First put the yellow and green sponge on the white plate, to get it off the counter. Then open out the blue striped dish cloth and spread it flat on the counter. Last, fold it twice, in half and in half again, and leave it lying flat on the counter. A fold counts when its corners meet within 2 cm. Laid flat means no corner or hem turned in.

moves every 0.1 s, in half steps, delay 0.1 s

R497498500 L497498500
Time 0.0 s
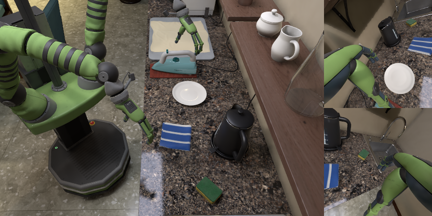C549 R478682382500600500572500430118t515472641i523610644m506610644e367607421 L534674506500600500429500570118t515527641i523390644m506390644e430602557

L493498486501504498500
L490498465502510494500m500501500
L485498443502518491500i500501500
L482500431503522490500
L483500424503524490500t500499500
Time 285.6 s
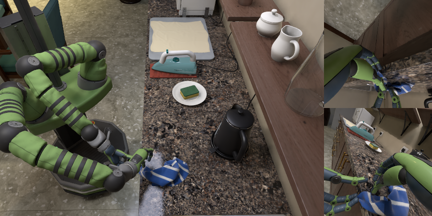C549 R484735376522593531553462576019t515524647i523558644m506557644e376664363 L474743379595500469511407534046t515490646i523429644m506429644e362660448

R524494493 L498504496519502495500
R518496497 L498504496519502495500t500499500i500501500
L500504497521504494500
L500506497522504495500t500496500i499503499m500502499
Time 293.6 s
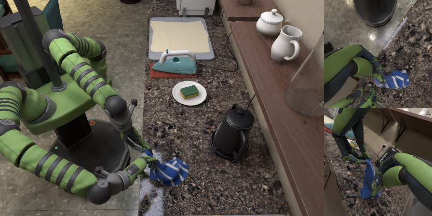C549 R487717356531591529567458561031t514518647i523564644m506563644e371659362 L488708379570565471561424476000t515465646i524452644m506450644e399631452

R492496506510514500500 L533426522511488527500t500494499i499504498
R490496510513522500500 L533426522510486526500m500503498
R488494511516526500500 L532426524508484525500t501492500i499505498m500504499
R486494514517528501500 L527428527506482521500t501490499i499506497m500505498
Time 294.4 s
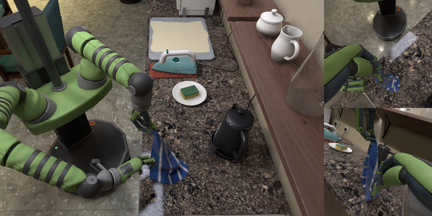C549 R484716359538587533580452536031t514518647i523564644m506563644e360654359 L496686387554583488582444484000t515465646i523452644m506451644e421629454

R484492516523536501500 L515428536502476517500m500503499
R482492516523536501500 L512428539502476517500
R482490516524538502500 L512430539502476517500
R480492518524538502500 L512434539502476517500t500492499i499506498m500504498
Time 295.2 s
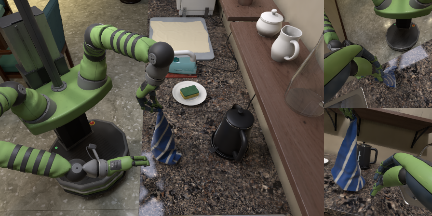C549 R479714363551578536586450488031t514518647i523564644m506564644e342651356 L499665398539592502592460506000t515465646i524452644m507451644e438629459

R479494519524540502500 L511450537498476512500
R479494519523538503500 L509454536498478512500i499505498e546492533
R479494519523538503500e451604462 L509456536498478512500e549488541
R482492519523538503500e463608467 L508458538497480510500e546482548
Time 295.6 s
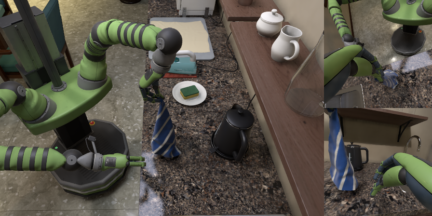C549 R477713366557574534581455463031t514518647i523564644m506564644e332660350 L501658403533594506593467518000t515465646i523452644m507451644e444628462

R482492519523538501500e473606473 L508458538496480507500e540484546
R483490517523536501500e482586480 L505460535496482507500e535486542
R483490517520536501500e492568488 L503462534498482509500e533490538
R484490516520534501500e499554492 L503466534498482509500e529490534
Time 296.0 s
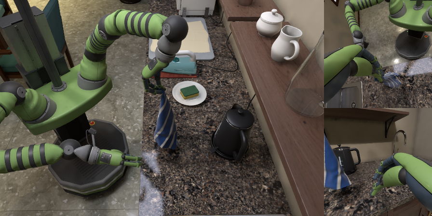C549 R474712368563571531572462442031t514518647i523564644m506564644e327676346 L502652409528596508591471528000t515465646i524452644m507451644e450625470

R484492516519532502500e505542494 L503470531498484509500e524492530
R484492516519530502500e508532496 L502480523498488506500e518496520
R484494516517530501500e510524498 L500488513
R487492515516528500500e514516499
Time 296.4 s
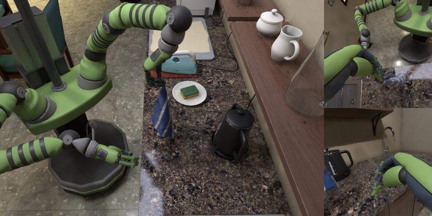C549 R472710370568568527561469427031t514518647i523564644m506564644e327684345 L502647413523597509590475536000t515465646i524452644m507451644e454623475

R489494514514524501500e514512499 L499498504
R492494509510518500500e513506500
Le501502498
hold
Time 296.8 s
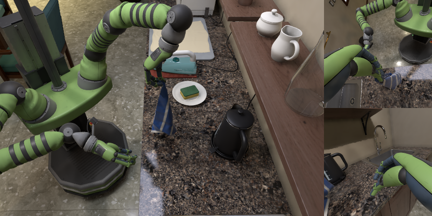C549 R471710371571567523551475417031t514518647i523564644m506564644e328686344 L502647413523597509590476537000t515465646i524452644m507451644e454623476

hold
hold
hold
R500498503
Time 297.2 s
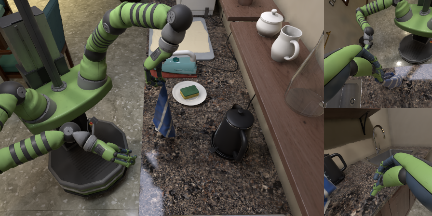C549 R471710371571567523550476417031t514518647i523564644m506564644e329686344 L502647413523597509590476537000t515465646i524452644m507451644e454623476

hold
L499500504
hold
hold
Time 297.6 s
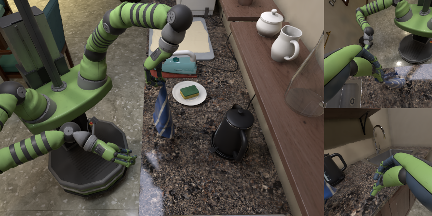C549 R471710371571567523550476417031t514518647i523564644m506564644e329686344 L502647413522597509590476537000t515465646i524452644m507451644e454623476

hold
hold
hold
hold
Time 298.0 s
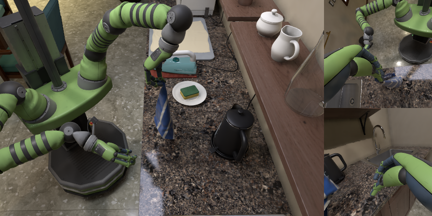C549 R471710371571567523550476417031t514518647i523564644m506564644e329686344 L502647413523597509590476537000t515465646i524452644m507451644e454623476

hold
hold
hold
hold
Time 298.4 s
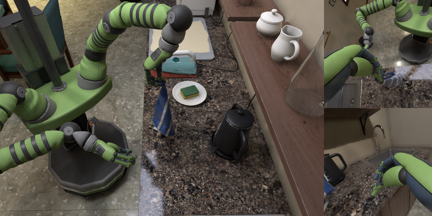C549 R471710371571567523550476417031t514518647i523564644m506564644e329686344 L502647413522597509590476537000t515465646i524452644m507451644e454623476

hold
hold
hold
hold
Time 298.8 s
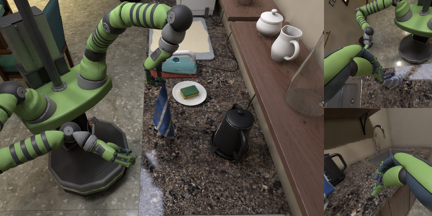C549 R471710371571567523550476417031t514518647i523564644m506564644e329686344 L502647413523597509590476537000t515465646i524452644m507451644e454623476

hold
hold
hold
hold
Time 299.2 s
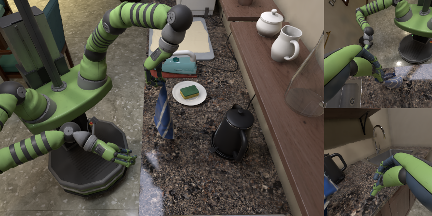C549 R471710371571567523550476417031t514518647i523564644m506564644e329686344 L502647413522597509590476537000t515465646i524452644m507451644e454623476

hold
hold
hold
hold
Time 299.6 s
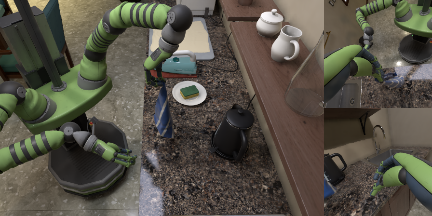C549 R471710371571567523550476417031t514518647i523564644m506564644e329686344 L502647413522597509590476537000t515465646i524452644m507451644e454623476

hold
hold
hold
hold
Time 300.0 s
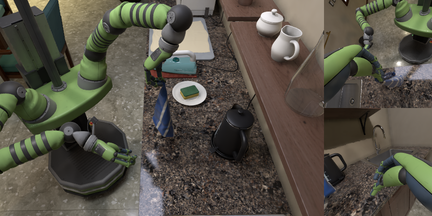C549 R471710371571567523550476417031t514518647i523564644m506564644e329686344 L502647413522597509590476537000t515465646i524452644m507451644e454623476

hold
hold
hold
hold
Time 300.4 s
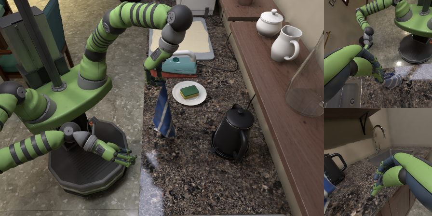C549 R471710371571567523550476417031t514518647i523564644m506564644e329686344 L502647413523597509590476537000t515465646i524452644m507451644e454623476

R501498508503502497500 L497498503500494500500
R504498517505504497500 L497498503500488500500
R508498522508508494500 L497498503500480500500
R510496526509508492500 L497500503500476500500
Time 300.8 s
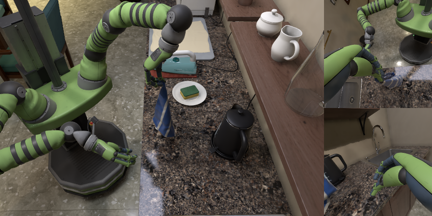C549 R471710372572565523548476416031t514518647i523564644m506564644e329687344 L502647413522597510588476540000t515465646i524452644m507451644e454622476

R511498527510510490500e527540499 L500500503498474499500
R510498529510510490500 L499498502498474499500
R510498529510512490500 L499498502498472499500
R510496532510512488500 L499498502500470500500
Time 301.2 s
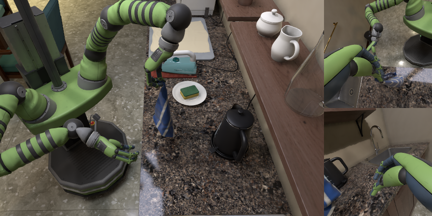C549 R473709376576561523543479412031t514518647i523564644m506564644e333692344 L502647413521597513582475552000t515465646i524452644m507451644e452620478

R510496535510514488500 L500498503500468500500
R510498535513514487500i500501500m500501500 L500498503500468500500
R512498536513514487500e543542507 L502498501498466499500
R512498536513514487500e545544508 L500498503498466499500
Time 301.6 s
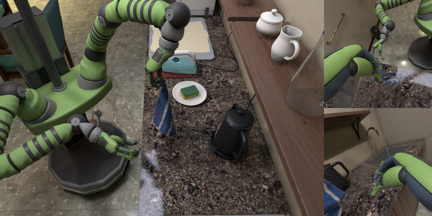C549 R475709381582554521535482408031t514518647i523564644m507564644e338697345 L502647413518597517572475565000t515465646i524452644m507451644e450618480

R514498537513514487500 L500498500498466499500
R514498537513514487500 L499496502500466500500
R514498537513514487500 L499498502499466502500
R514498537513514487500 L499498502500466500500
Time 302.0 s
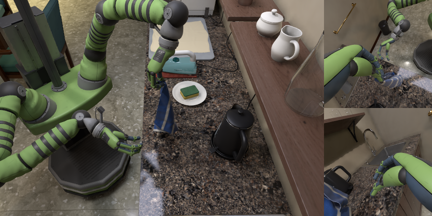C549 R478708386587547518527487405032t514518647i523565644m507564644e345703346 L502647413515597520558475577000t514465646i524452644m507451644e447616482

R512498539512514489500 L499498502498466499500
R512500539512512489500e550534518 L500498503498468499500
R512498536510512488500e549534519 L500498503498470499500e480490499
R510498532510512488500e544534518 L502498504500470500500e481494495
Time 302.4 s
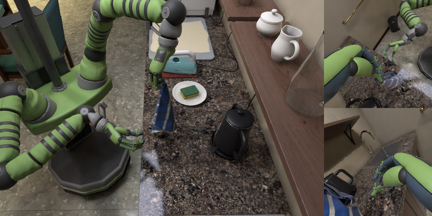C549 R480708392590540514519492402032t514518647i523565644m507564644e353708348 L502647413511597522543476587000t514465646i524452644m507451644e444613483

R510498529510512490500e542528519 L500498500500472500500
R510498526510512490500t500499500 L499498502500474500500
R510496526509510492500 L499498502500476500500
R508498522508508491500 L500498503498478499500e487500494
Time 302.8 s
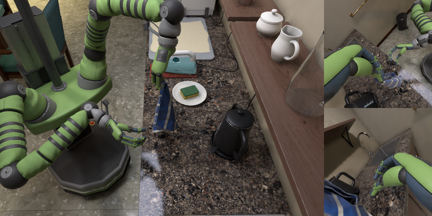C549 R482707396593534511513497401032t514518647i523565644m507564644e360713351 L502647413508597523529476592000t514465646i524452644m507451644e441612483

R504496517505506494500
hold
L497498503500496500500
hold
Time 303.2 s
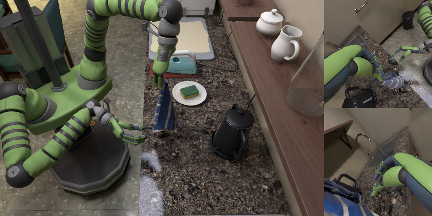C549 R483707398595531509509500400033t514517647i523565644m507564644e364715353 L502647413506597523522476595000t514465646i524452644m507451644e439611483

hold
hold
hold
hold
